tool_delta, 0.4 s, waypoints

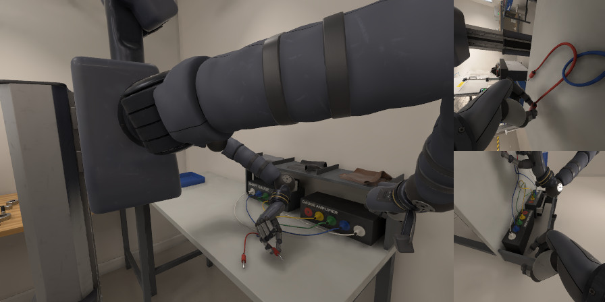R 420 262 514, 68 62 41, -51 0 86, 12, tips 14 28 124, 15 66 125, 7 43 74, -10 40 66, -22 39 60. L 136 396 597, 19 77 -61, 95 0 30, 2, tips 16 -35 124, 16 -58 126, 6 -45 63, -10 -43 56, -22 -42 51. Base. Camera 432, 0 15 99, 100 2 0

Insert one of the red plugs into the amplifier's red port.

R500500500500500500501t500500500i500500500m500501500r500500499l500500500 L505553496465499459498t501490497i501510497m500500500r500500500l500500500
